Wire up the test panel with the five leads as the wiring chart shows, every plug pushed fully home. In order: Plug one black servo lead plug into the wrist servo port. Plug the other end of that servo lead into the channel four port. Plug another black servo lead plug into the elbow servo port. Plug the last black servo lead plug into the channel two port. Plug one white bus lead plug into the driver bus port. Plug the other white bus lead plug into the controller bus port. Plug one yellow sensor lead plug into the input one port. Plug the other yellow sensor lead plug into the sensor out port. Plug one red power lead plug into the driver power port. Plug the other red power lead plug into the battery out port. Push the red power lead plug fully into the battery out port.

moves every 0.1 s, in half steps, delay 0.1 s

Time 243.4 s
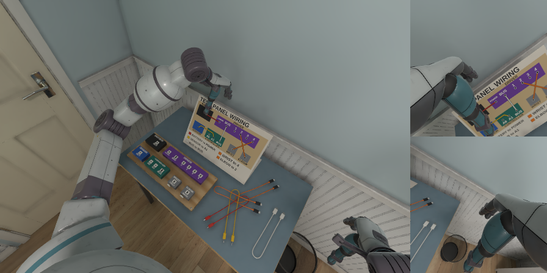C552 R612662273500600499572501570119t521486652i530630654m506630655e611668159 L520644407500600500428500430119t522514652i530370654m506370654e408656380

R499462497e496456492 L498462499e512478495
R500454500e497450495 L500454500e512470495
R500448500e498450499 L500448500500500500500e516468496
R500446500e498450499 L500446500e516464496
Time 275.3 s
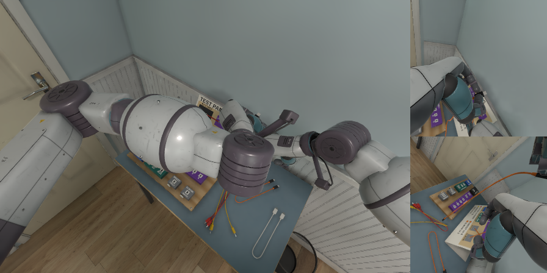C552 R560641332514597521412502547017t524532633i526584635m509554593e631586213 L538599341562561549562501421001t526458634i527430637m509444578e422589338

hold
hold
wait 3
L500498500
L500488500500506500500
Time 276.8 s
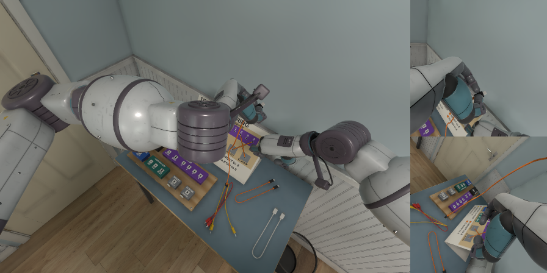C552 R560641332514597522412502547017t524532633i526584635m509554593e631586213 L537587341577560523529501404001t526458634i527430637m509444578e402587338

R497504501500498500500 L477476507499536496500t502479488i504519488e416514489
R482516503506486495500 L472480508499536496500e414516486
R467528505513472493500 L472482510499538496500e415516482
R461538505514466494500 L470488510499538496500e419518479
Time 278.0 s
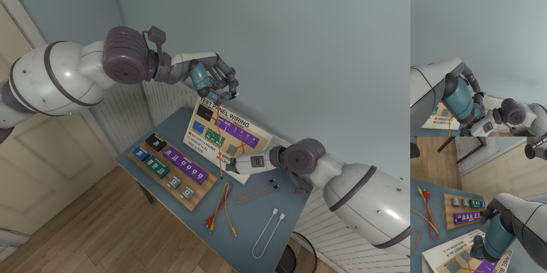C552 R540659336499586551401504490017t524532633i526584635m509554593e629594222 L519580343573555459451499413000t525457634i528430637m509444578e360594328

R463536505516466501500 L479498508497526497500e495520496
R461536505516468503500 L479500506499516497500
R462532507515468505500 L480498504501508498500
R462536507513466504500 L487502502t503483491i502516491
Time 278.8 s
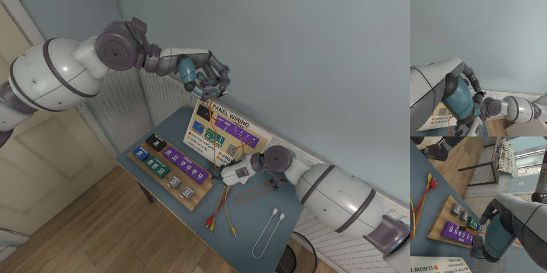C552 R522673339464571560418507444017t524532633i526584635m509554593e624607234 L513579344566553447438500422000t525457634i528429637m509444577e357598326

R460528515512466508500
R463518518510470507500
R465514518508474509500
R471508518506484506500 L500500500
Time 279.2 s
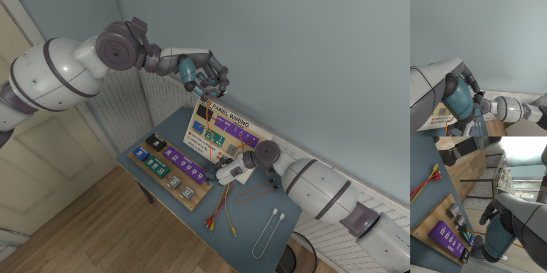C552 R512678342446563555433507426017t524532633i526584635m509554593e619616243 L513579344566553447438500422001t526458634i527429637m509444578e357598327

R478504516503492503500
R489500509
hold
hold
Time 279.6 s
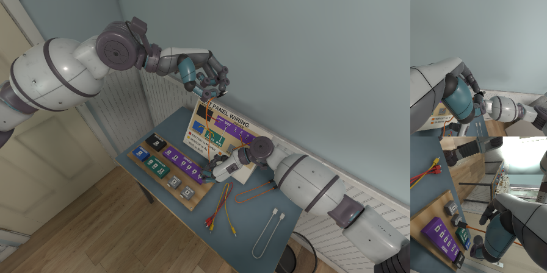C552 R508679345441561553438507422017t524532633i526584635m509554593e615620249 L513579345566553447438500422001t526458634i527429637m509444578e357598327

hold
hold
hold
hold
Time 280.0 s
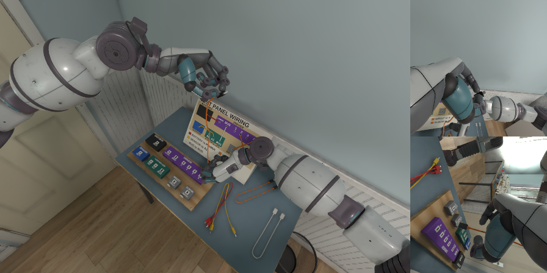C552 R508679345441561553437507422017t524532633i526584635m509554593e616620249 L513579344566553447438500422001t526458634i527429637m509444578e357598327

hold
hold
hold
hold
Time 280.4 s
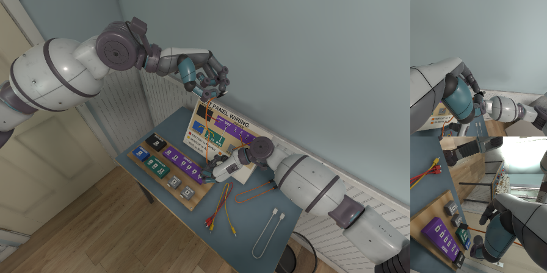C552 R508679345441561553437507422017t524532633i526584635m509554593e616620249 L513579344566553447438500422001t526458634i527429637m509444578e357598327

hold
hold
hold
hold
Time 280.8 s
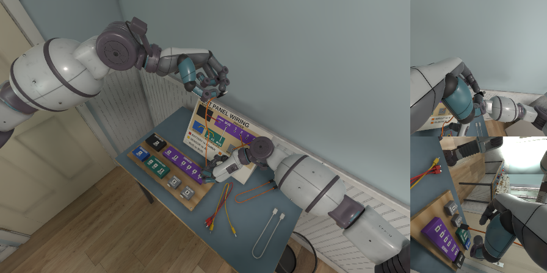C552 R508679345441561553437507422017t524532633i526584635m509554593e616620248 L513579344566553447438500422001t526458634i527429637m509444578e357598327

hold
hold
hold
hold
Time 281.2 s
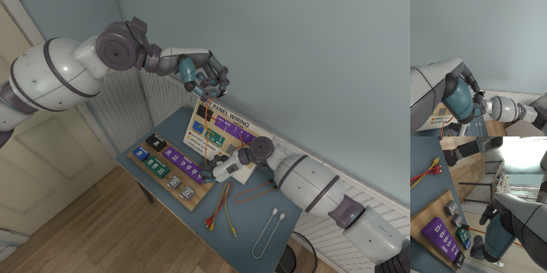C552 R508679345441561553437507422017t524532633i526584635m509554593e616620248 L513579344566553447438500422001t526458634i527429637m509444578e357598327

hold
hold
hold
hold
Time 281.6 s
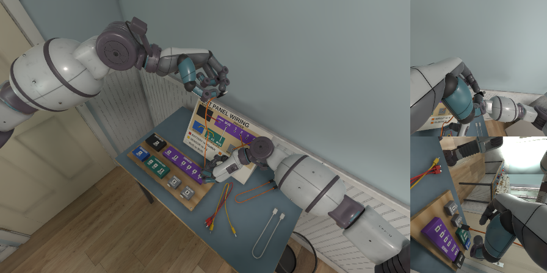C552 R508679345441561553437507422017t524532633i526584635m509554593e616620248 L513579344566553447438500422001t526458634i527429637m509444578e357598327

hold
hold
hold
hold
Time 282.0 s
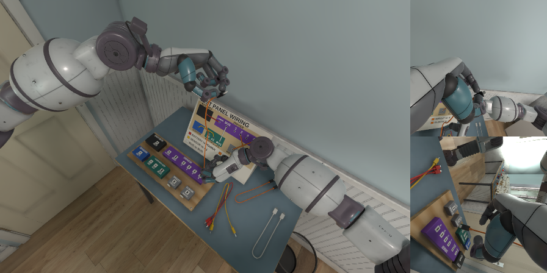C552 R508679345441561553437507422017t524532633i526584635m509554593e616620248 L513579344566553447438500422001t526458634i527429637m509444578e357598327

hold
hold
hold
hold
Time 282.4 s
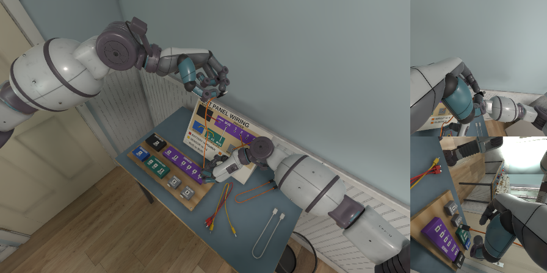C552 R508679345441561553437507422017t524532633i526584635m509554593e616620248 L513579344566553447438500422001t526458634i527429637m509444578e357598327

hold
hold
hold
hold
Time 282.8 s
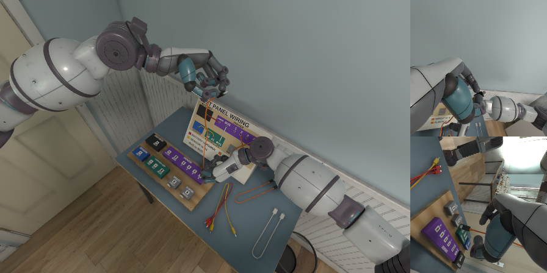C552 R508679345441561553437507422017t524532633i526584635m509554593e616620248 L513579344566553447438500422001t526458634i527429637m509444578e357598327

hold
hold
hold
hold
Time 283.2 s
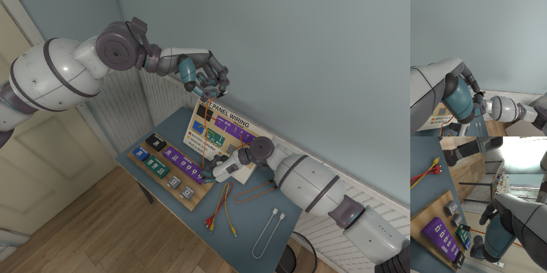C552 R508679345441561553437507422017t524532633i526584635m509554593e616620248 L513579344566553447438500422001t526458634i527429637m509444578e357598327

hold
hold
R496506501501494498500i500501500
R494512500499490497500
R494518500496488499500e487502521
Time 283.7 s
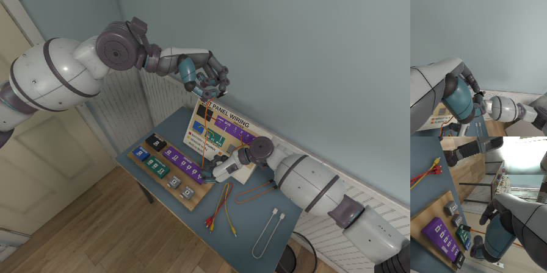C552 R508679345440561552439508421017t524532633i526584635m509554593e615620249 L513579344566553447438500422001t526458634i527429637m509444578e357598327

R494518500496486499500
R492518500499486497500
R490518499499486497500
R489514503497486497500
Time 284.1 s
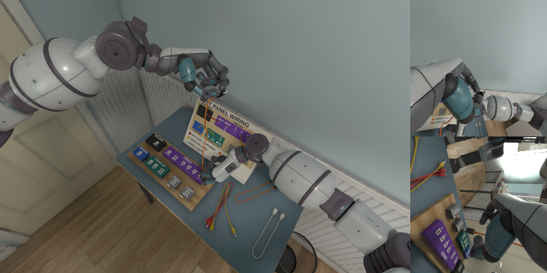C552 R506683345436562545447507415018t524532634i526585635m509554593e612621254 L513579344566553447438500422001t526458634i527429637m509444578e357598326

R486512506497488497500
R483510507499492497500
R481506507
R488502505501498498500
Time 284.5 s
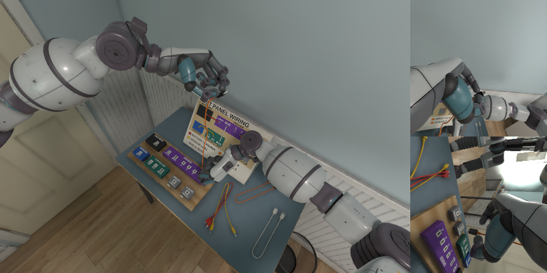C552 R503686345433564538455506411018t524532634i526585635m509554593e608623260 L513580344566553447438500422001t526458634i527429637m509444578e357598326

hold
hold
hold
R500506500499498502500
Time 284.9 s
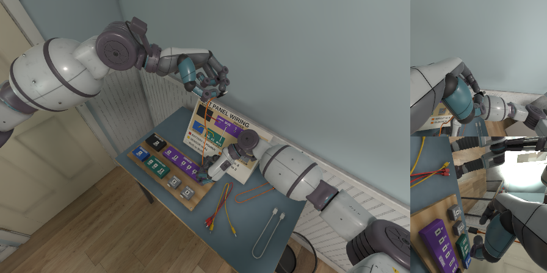C552 R502686346433564538456507411018t524532634i526585635m509554593e607623261 L513579344566553447438500422001t526458634i527429637m509444578e357598326

R498512499499496502500
R498514499499496502500
R497510501499498502500e496502505
R497506501499498502500e498498506
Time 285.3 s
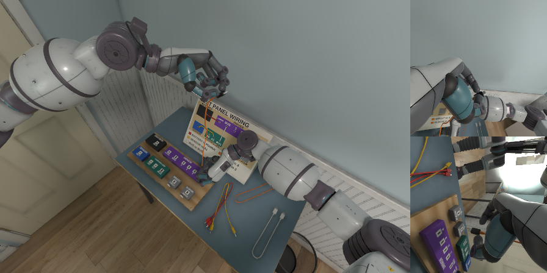C552 R501689346432564536458506409018t524532634i526585635m509554593e606625262 L513579344566553447438500422001t526458634i527429637m509444578e357598326

Rt500502500i500498500
R501502503t500501500i500499500
R503500505t500505499i500496499m500500498
Rt500501500i500499500m499500500
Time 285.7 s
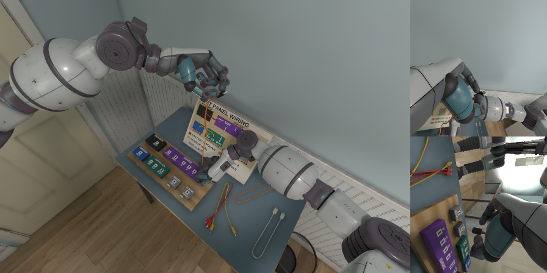C552 R501689346431563535459505409016t524533633i526584635m509554593e605625263 L513579344566553447438500422001t526458634i527429637m509444578e357598327

Rt500503500i501496500
Rt500502500i501496501m500500501
Rt500503500
Ri500495500
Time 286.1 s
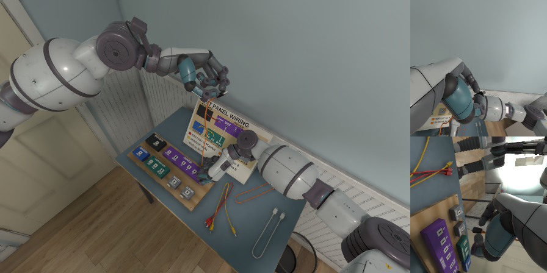C552 R501689346431563535459505409010t524536633i527580635m508554593e605625263 L513579344566553447438500422001t526458634i527429637m509444578e357598327

Rt500502500i500495500
Rt500502500i500495500
Rt500503500i501495500
Rt500503500i501495500
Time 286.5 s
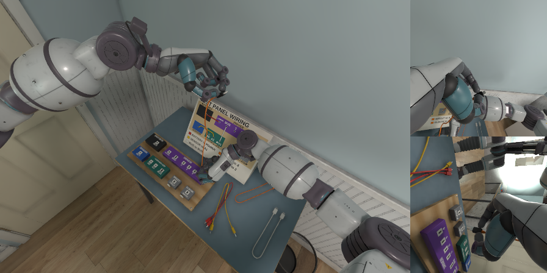C552 R501689346431563535459505409005t524539633i527574636m509554593e605625263 L513579344566553447438500422001t526458634i527429637m509444578e357598327

Rt500504500i501495500
Rt500504498i500496498m500500499
Rt501512494i502489493m500500496
Rt502519490i503482489
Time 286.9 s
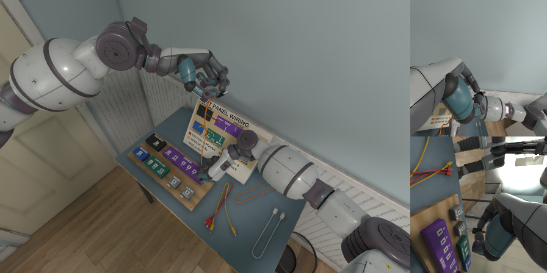C552 R501689346431563535459505409001t524541633i527571636m509554592e605625263 L513579344566553447438500422001t526458634i527429637m509444578e357598327

Rt503519490i504482489m500500496
Rt503519491m500500496
Rm500500496
Rm500500496
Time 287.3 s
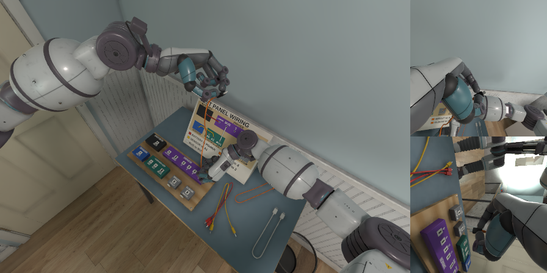C552 R501689346431563535459505409000t523542633i527571636m509555587e605625263 L513579344566553447438500422001t526458634i527429637m509444578e357598327

Rm500500496
hold
Rm500500496
R499502502 L499504502
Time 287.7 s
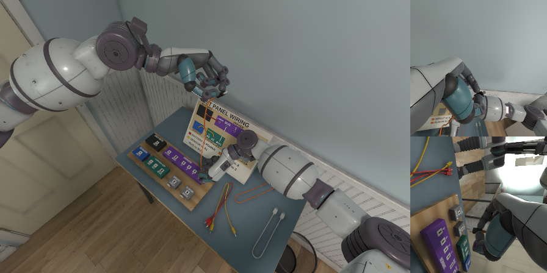C552 R501689346431563535459505409000t523542633i527571636m509555582e605625263 L513579344566553447438500422001t526458634i527429637m509444578e357598327

R500512506500502500500 L498520506
R499524510497504503500m500501498 L498544512
R497536516492512506500 L497568518
R497542522489518509500 L495580522e489538488
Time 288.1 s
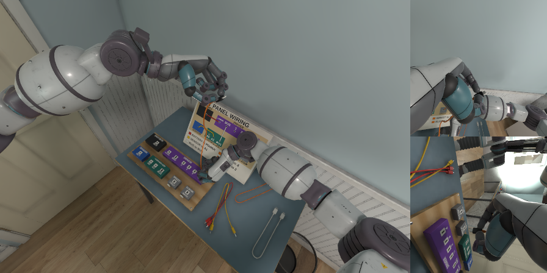C552 R501693348431563536456503410000t523542633i527571636m509555579e604627263 L512586346566553447438500422001t526458634i527429637m509444578e357601326

R497548522486522512500 L495578522t501491496i502510493
R500548521485522514500 L497568518t501490496i502511493
R500548515488520513500e481556480 L499550510
R500540508493518510500e481560473 L498532506i502509495
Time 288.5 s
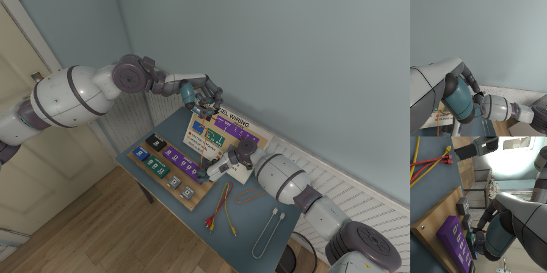C552 R501703353431561539443489418000t523542633i527571636m509556578e600635262 L511602350566553447438500422001t526459635i527430635m509444578e355609323

R501532504496512507500e486546477 L499516504
R499524502499506504500e487532488
R498516499
Lt502488494
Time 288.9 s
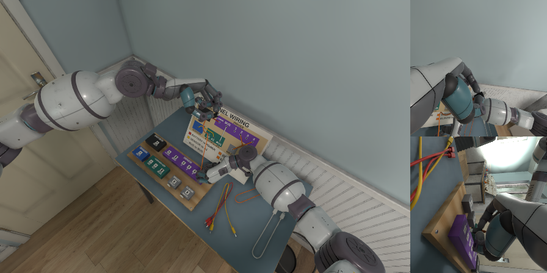C552 R500710354431559542438483423000t523542633i527571636m509556578e597645258 L511605351566553447438500422001t526459635i528431635m509444578e355612323

R502500501
hold
hold
hold
R499502497503498497500
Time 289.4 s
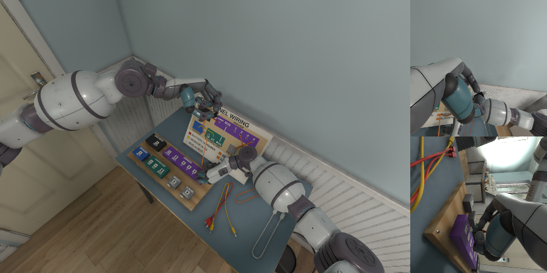C552 R501710354432559543438484423000t523542633i527571636m509556578e597646258 L511605351566553447438500422001t526459635i528431635m509444578e355611323

R497506495508494494500
R499506496
R501506498 Lt502488493i501507497
R500506500
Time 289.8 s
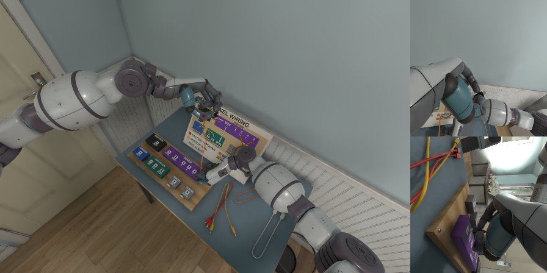C552 R500711353432559543440488421000t523542633i527571636m509556578e597646258 L511605351566553447438500422001t526459635i528431635m509444578e355611323

R500506500
R500506500
R500508500
R498508499
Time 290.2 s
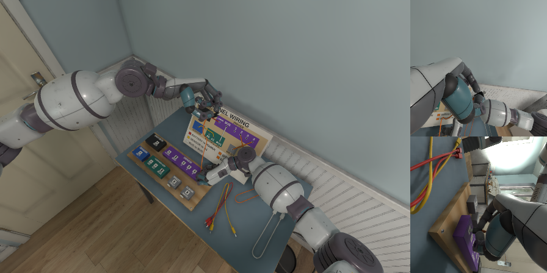C552 R500712353432559543440488421000t523542633i527571636m509556578e596646258 L511605351566553447438500422001t526458634i527430636m509444578e355611323

R500510500
R500512500
R499514502
R499516502
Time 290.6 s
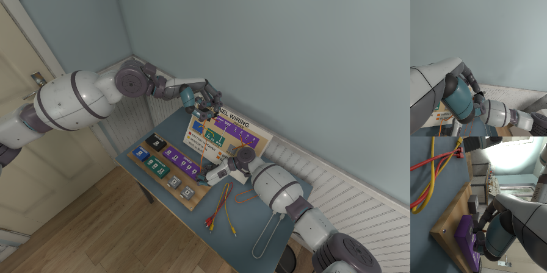C552 R500713353432559543440488421000t522543632i527571636m509556578e596647258 L511605351566553447438500422001t526458634i527430636m509444578e355611323

R499516502
R500518500
R500520500
hold
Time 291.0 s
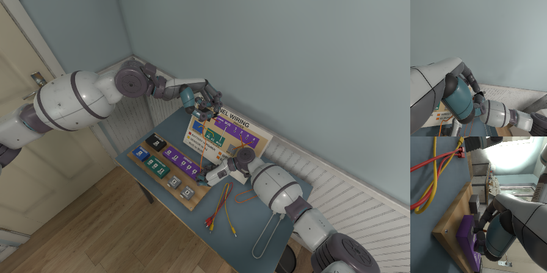C552 R500715353432559543440488421000t522543632i527571636m509556578e595647258 L511605351566553447438500422001t526458634i527430636m509444578e355611323

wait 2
L499500502
hold
R497508501
R498506499t504513495i503485492
R498504499t501505499i501495498
